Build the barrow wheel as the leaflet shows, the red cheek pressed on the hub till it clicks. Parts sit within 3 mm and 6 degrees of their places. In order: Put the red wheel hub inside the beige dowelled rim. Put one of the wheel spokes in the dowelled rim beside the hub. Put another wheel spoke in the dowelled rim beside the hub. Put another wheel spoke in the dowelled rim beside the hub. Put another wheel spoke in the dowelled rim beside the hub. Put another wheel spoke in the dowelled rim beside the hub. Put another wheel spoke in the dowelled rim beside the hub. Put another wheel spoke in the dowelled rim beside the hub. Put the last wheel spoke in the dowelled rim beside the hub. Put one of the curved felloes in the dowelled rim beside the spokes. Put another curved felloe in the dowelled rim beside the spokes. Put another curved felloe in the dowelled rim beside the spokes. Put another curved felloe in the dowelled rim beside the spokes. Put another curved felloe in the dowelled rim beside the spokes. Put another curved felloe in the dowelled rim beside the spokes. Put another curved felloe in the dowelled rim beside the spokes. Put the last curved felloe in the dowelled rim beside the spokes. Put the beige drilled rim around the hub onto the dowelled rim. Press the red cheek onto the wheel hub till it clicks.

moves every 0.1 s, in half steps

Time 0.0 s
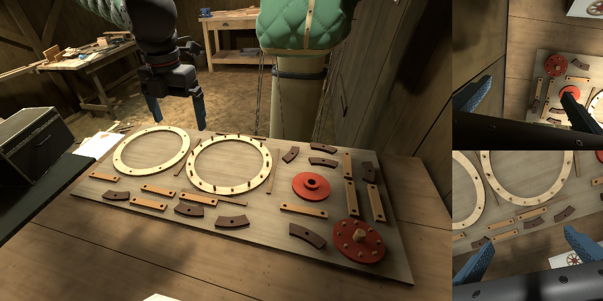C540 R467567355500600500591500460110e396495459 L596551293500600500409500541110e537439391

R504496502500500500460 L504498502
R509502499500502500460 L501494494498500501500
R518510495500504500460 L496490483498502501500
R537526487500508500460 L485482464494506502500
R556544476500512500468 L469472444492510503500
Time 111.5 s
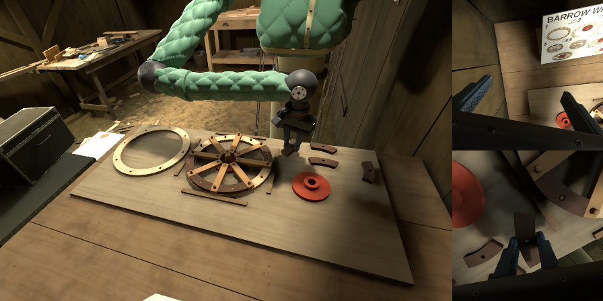C540 R544618388500600499423500564028e432567441 L568529259494598481421507561110e539439389

R447470456500502500500
R429488442
R416494429
R416500429
R428502440500502500500
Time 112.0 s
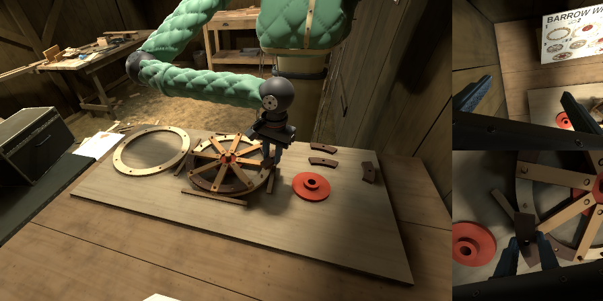C540 R524617371500600500424500565028e423559445 L568529259494598481421507561110e539439389

R445510455
R465520470e496494501
R487524487
R499518498
R504512502
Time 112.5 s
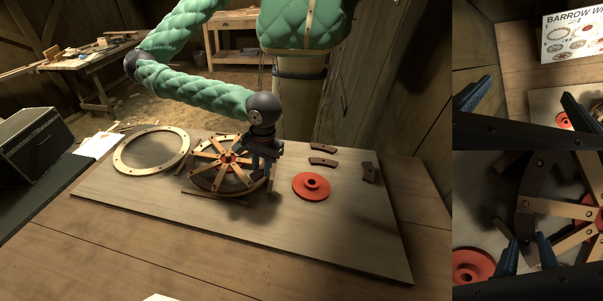C540 R517622365500600500424500565028e421558446 L568529259494598481421507561110e539439389

R503502501
hold
hold
R503500501496500498500
R505504497491500490500
R508506497488500486500
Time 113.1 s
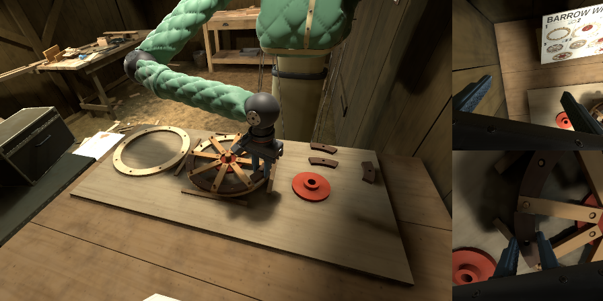C540 R517623365503600497424505565028e420559449 L568529259494598481421507561110e539439389

R506504501491500490500
R502502503
R499500503501500502500
R499500503503500505500
R499502503507500507500
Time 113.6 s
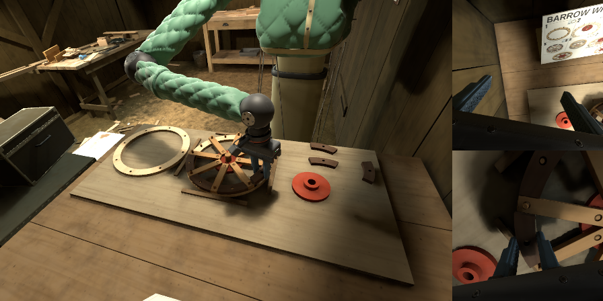C540 R517624365507600494424509565028e419560451 L568528259494598481421507561110e539439389

R501502502509500510500
R501504502507500510500
R504506502504500507500
R504508502
R503506501501500502500
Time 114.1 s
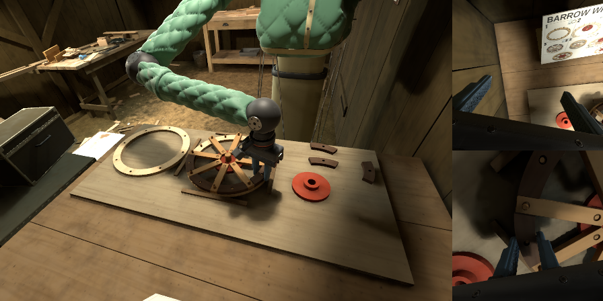C540 R517627365500600500424500565028e422560447 L568529259494598481421507561110e539439389

R501504502
hold
hold
R503498501
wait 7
R503498501500500500514
R503498501500500500510
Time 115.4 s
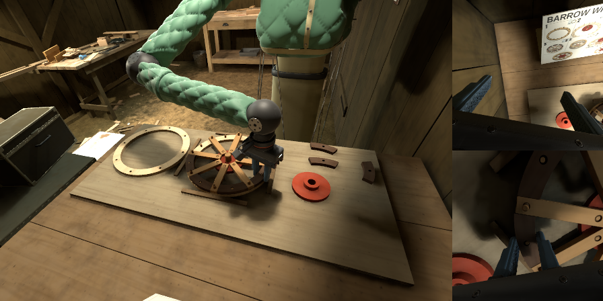C540 R517627365500600500424500565028e422560447 L568529259494598481421507561110e539439389

hold
hold
R502494503
R502482503
R508468502500498500504
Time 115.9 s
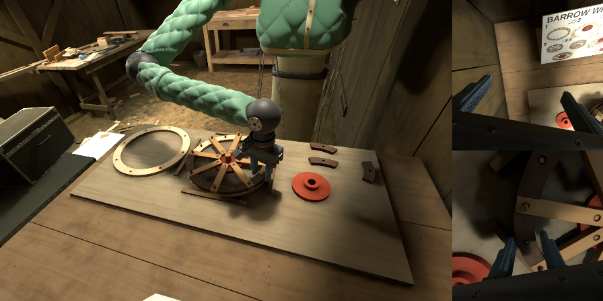C540 R517626365500600500424500565038e422560447 L568529259494598481421507561110e539439389

R527454501
R553448500500496500500
R587464500500490500500
R616484501500488500500
R628496501500488500500
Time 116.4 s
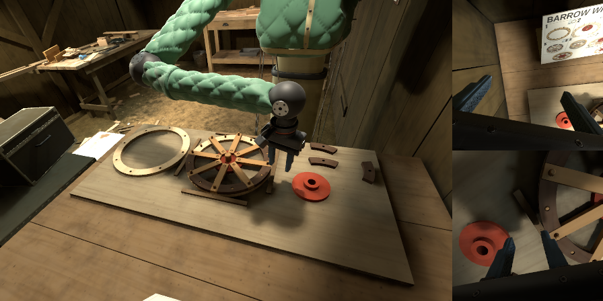C540 R534617365500600500420500560042e431559437 L568529259494598481421507561110e539439389

R635498500500486500500
R634498502500486500500
R632498503500486500500
R636498502498486501500e605506437
R634496502498488501500
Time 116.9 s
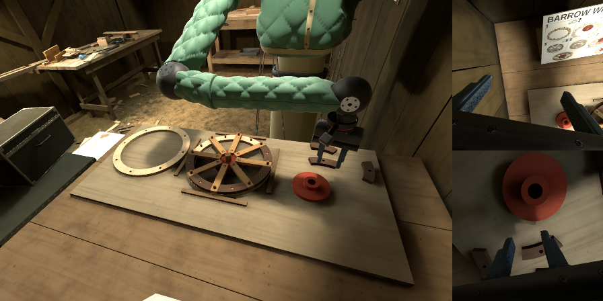C540 R570617365500600500413500549042e457563419 L568529259494598481421507561110e539439389

R626496502500488500500
R618500503500488500500
R596512503499490498500
R564522502499492498500
R536524503
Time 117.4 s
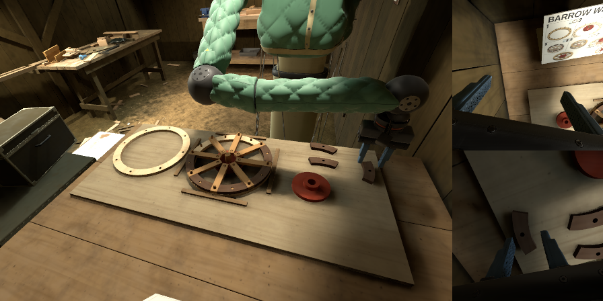C540 R598620365499600500409499540042e481565410 L568529259494598481421507561110e539439389

R514518503
R502510503
hold
hold
hold
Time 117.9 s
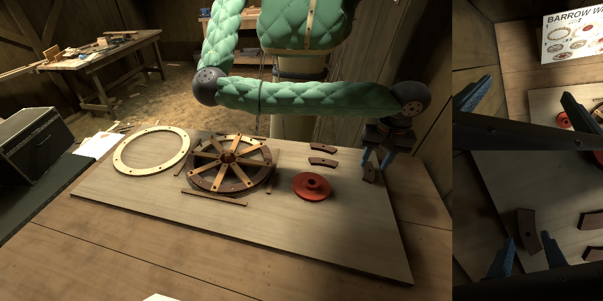C540 R600623365500600500408500540042e484566410 L568529259494598481421507561110e539439389

hold
hold
R495498503
hold
R496496505
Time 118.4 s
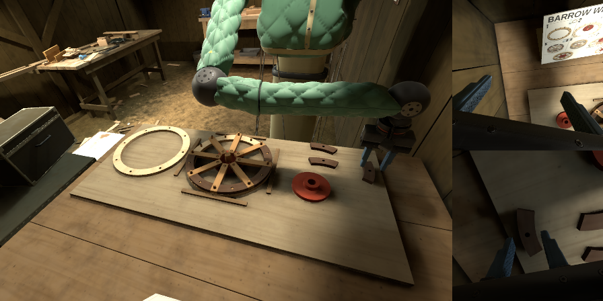C540 R600623365500600500408500540042e483566410 L568529259494598481421507561110e539439389

hold
hold
R501510502
R501522502
R499526503
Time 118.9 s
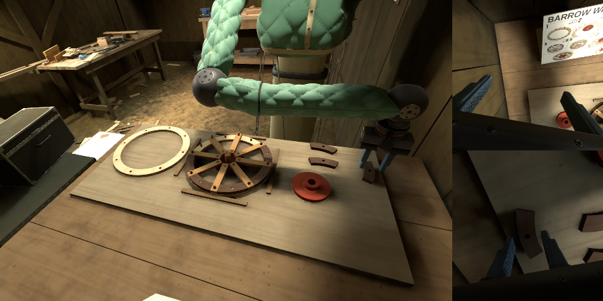C540 R600626365500600500408500540042e483567411 L568529259494598481421507561110e539439389

R498524504
R497516502
R498506501500500500460
R499498503500500500460
R499496503500500500460
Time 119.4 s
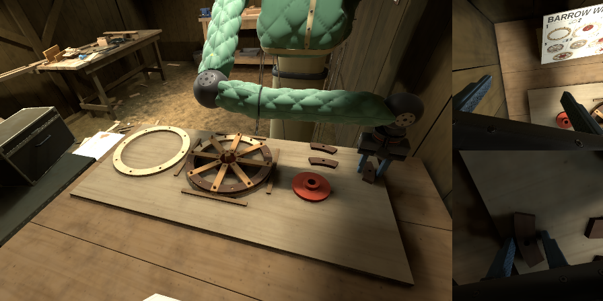C540 R600630365500600500408500540036e484569412 L568529259494598481421507561110e539439389

R499496503500500500464
hold
hold
R499496503
R499484503
R498468504
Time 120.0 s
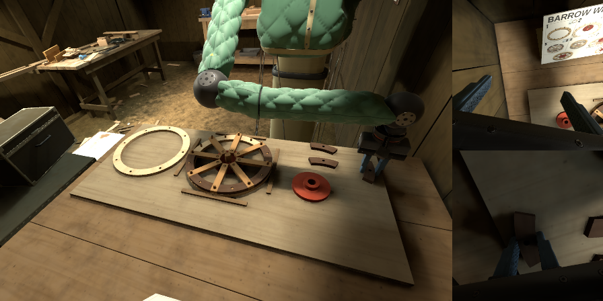C540 R600629365500600500408500540028e484569411 L568529259494598481421507561110e539439389

R487446509499494498500
R472432516500488500500
R452446530500480500500
R433470540500472500500
R412490552500464500500
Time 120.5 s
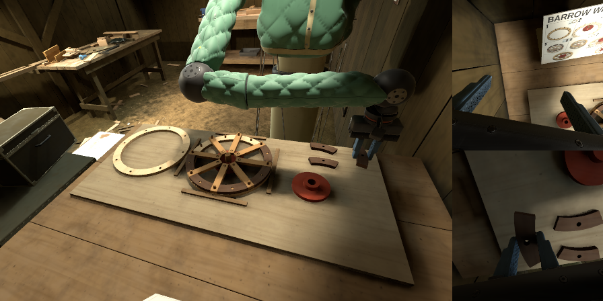C540 R590617370500600499404500526028e472562412 L568529259494598481421507561110e539439389

R394496562501456502500
R388498566501454502500
R385498565503452501500
R385498565503452501500
R383498567500450500500
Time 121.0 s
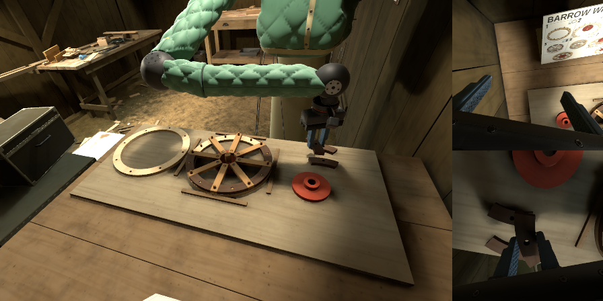C540 R560616387500600500401500483028e441554424 L568529259494598481421507561110e539439389

R388498566500452500500
R388498566501452502500e394452576
R386500567501450502500e396446582
R387498564501452502500
R398500559503456501500
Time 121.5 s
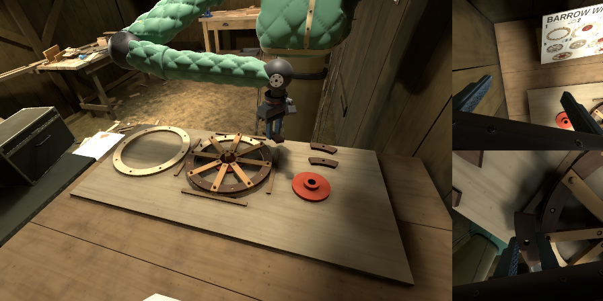C540 R529616404500600499419499441028e413542446 L568529259494598481421507561110e539439389

R412502552503462501500
R435512539501472502500
R461520524500482500500e472486541
R482524512500490500500
R495522503
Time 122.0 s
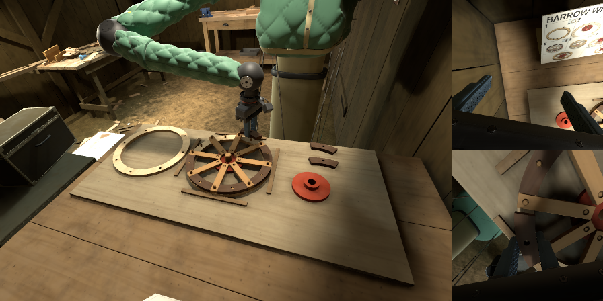C540 R513620413500600500435500424028e401536461 L568529259494598481421507561110e539439389

R503512501
hold
R502498503
R502498503
hold
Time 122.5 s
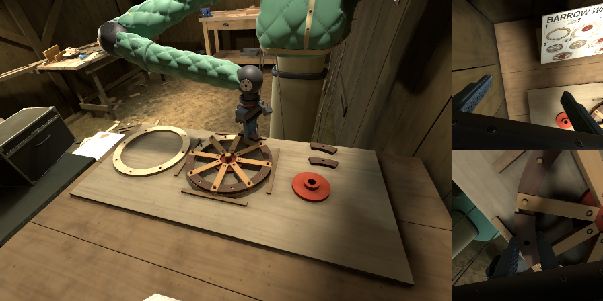C540 R513622414500600500435500424028e401537462 L567529259494598481421507561110e539439389

hold
R504498499
R506498498
R507498500
hold
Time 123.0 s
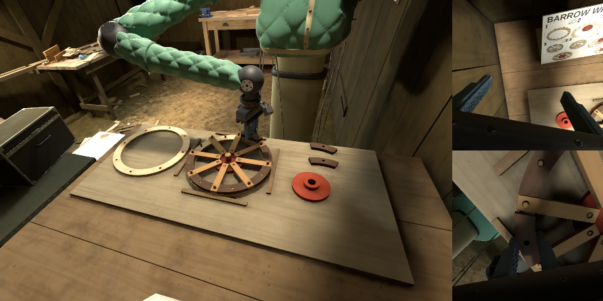C540 R513622413500600500435500424028e402537461 L568529259494598481421507561110e539439389

hold
hold
R504500502505500497500
R505506504514500488500
R505506504514500488500
R504504502
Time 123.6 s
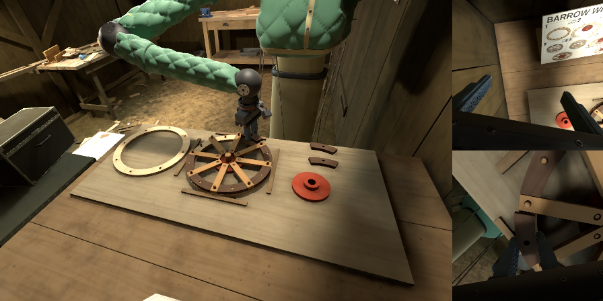C540 R514624414506600507435509424028e401538462 L568529259494598481421507561110e539439389

R501500502
R499500498498500501500
R499500498496500505500
R502502499491500508500
R502504499490500509500
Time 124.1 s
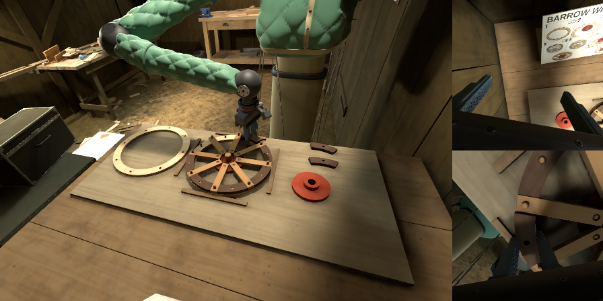C540 R513625413504600504435506424028e401538462 L568529259494598481421507561110e539439389

R503506501491498508500
R503508501
R503508501497500502500
R503506501
hold
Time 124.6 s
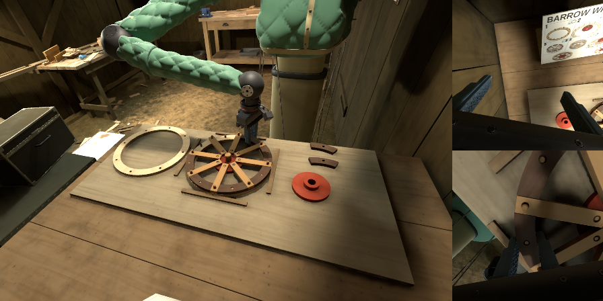C540 R513627413500600500435500424028e402540461 L568529259494598481421507561110e539439389

hold
R502500503500500500514
R502500503500500500510
hold
R503498501
R503490501
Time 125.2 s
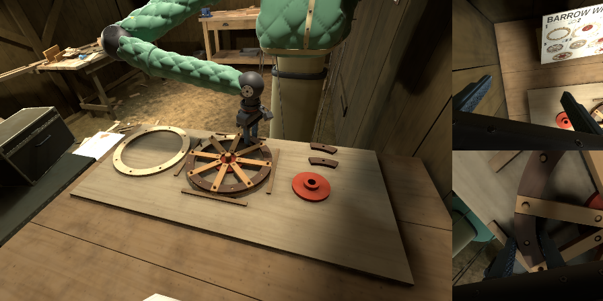C540 R513627413500600500435500424038e402540461 L568529259494598481421507561110e539439389

R503478501e497484495
R513462498500500500504e502478484
R534448494500498500500
R563454486500494500500
R589476479501492502500
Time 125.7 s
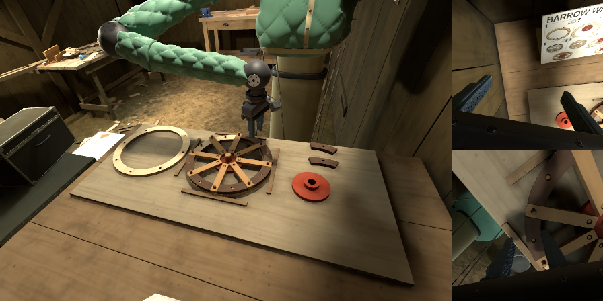C540 R520618412500600499437500422042e406537454 L568528259494598481421507561110e539439389

R609490472501492502500e577522403
R622496471500492500500e589524399
R624498469500490500500e598526405
R627498470500490500500e602528412
R621498472499490498500e602522422
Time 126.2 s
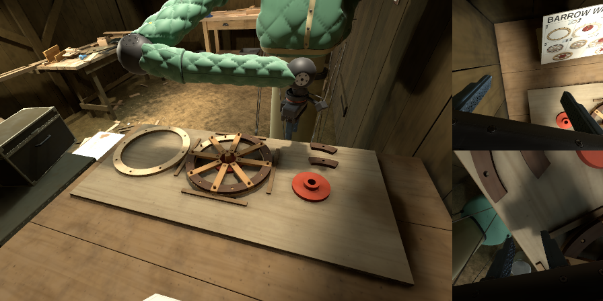C540 R551617403499600500444500417042e431544427 L568529259494598481421507561110e539439389

R617498474499490498500
R603504477500492500500
R580518482500494500500
R551526490
R524524496499498498500
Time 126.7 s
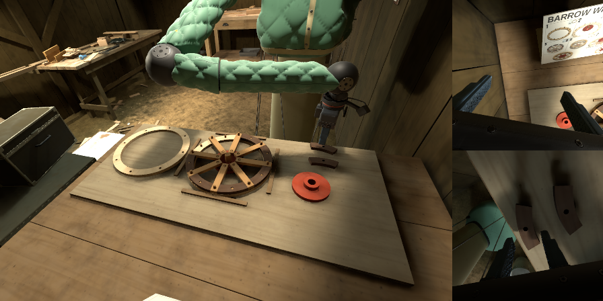C540 R576621397499600501449500414042e453549414 L568529259494598481421507561110e539439389

R507514500
R499504503
hold
R499498503
hold
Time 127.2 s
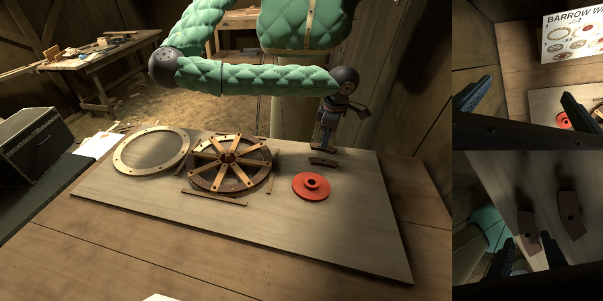C540 R576623397500600500450500414042e454551414 L568529259494598481421507561110e539439389

hold
hold
R498498504
R496498505
hold
hold
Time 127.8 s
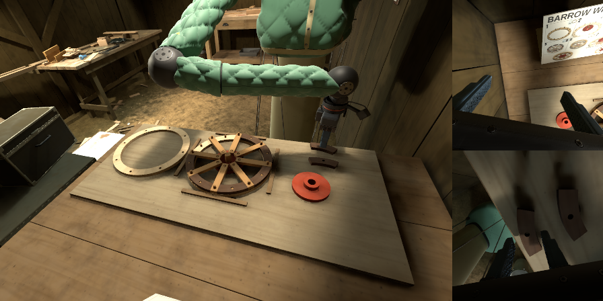C540 R576623397500600500450500414042e454551414 L568529259494598481421507561110e539439389

hold
R501510502
R501520502
R499526503
R499526503
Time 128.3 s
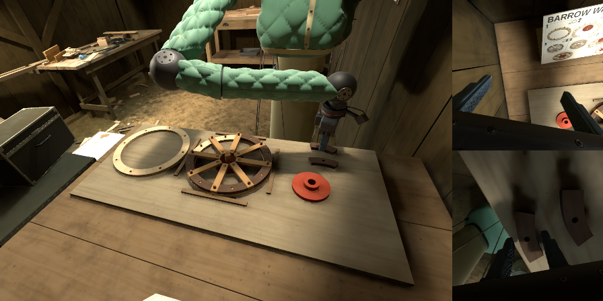C540 R576627397500600500450500414042e454553415 L568529259494598481421507561110e539439389

R499518503
R501506502498500501460
R501500502498500501460
R501498502500500500460
R499498503500500500460
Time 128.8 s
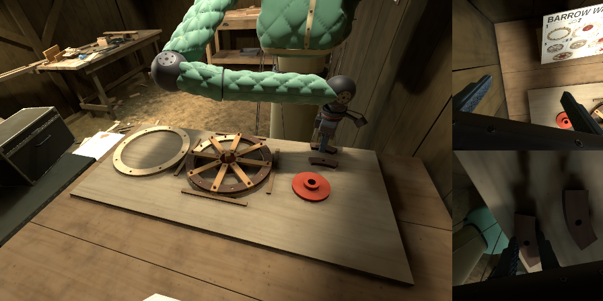C540 R576630397500600500450500414028e455554415 L568529259494598481421507561110e539439389

hold
hold
R501496502
R501486502
R498470504
R489448505
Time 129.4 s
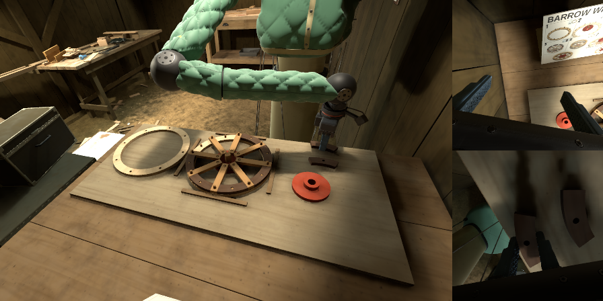C540 R576627397500600500450500414028e454553415 L568529259494598481421507561110e539439389

R477436508500496500500
R455446516500490500500
R435468522502486499500
R411484526502484499500
R393494531500480500500e402460559
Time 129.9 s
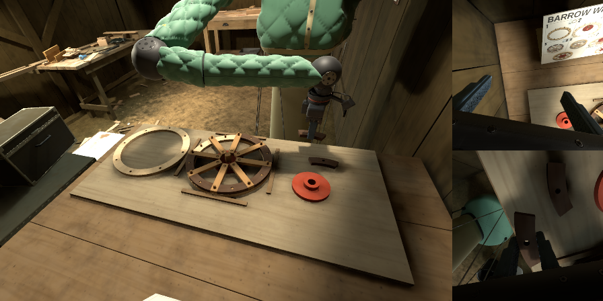C540 R562616401500600500458500409028e439544420 L568529259494598481421507561110e539439389

R385498534500478500500e399456568
R382498536501476502500e396456578
R380498537501476502500e399456587
R382498536501476502500e406456593
R385498534500476500500e412454598
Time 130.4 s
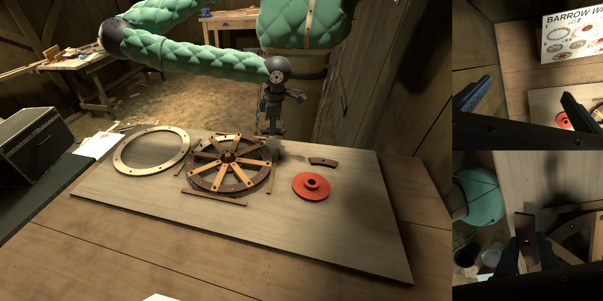C540 R529616410500600500479500402028e412532442 L568528259494598481421507561110e539439389

R385498534500476500500e418456604
R387498533501478502500e425454604
R387498533501478502500e433456608
R395500530501478502500e444460603
R414502526500482500500e460470587
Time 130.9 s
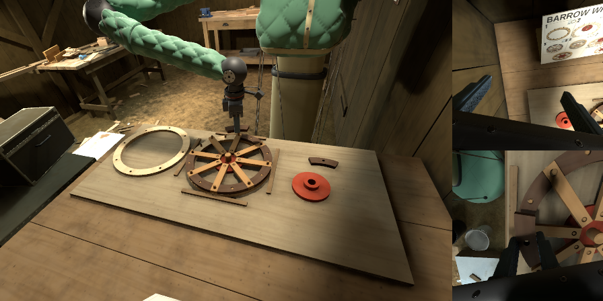C540 R498616418500600500501500400028e392520471 L567528259494598481421507561110e539439389

R439512520500488500500
R463520510501492502500
R483524507
R498520501
R503510501498500501500
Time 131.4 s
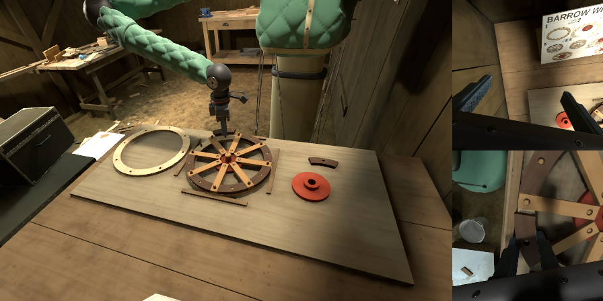C540 R488622421500600501508501400028e389519480 L568529259494598481421507561110e539439388

hold
hold
hold
hold
hold
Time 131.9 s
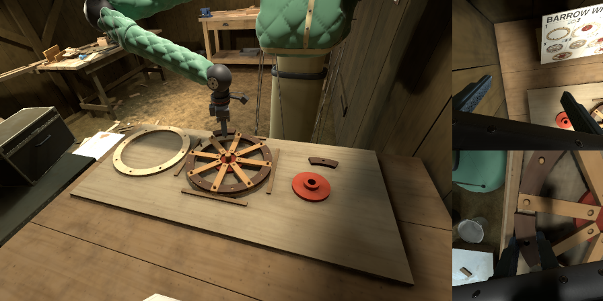C540 R488622422500600500508500400028e389519481 L567528259494598481421507561110e539439389

R504498499
R506498498
hold
hold
hold
